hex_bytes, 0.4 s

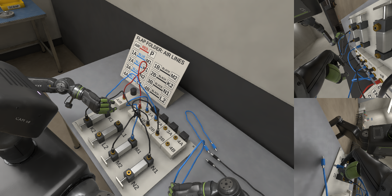R 141 743 247, -28 76 58, -88 4 -48, 1, tips 17 35 124, 16 57 125, 7 45 63, -10 43 56, -22 42 51. L -119 637 572, 87 34 35, -37 -1 93, 11, tips 15 -28 124, 15 -66 125, 6 -43 74, -10 -40 66, -21 -39 60. Base. Camera 826, 4 71 70, 100 -6 0

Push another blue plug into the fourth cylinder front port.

61BA518F2862824833FED800800800800800800800800800800800800800800800800800800800800800E1A800800800800800800800800800800800800800800800800800800
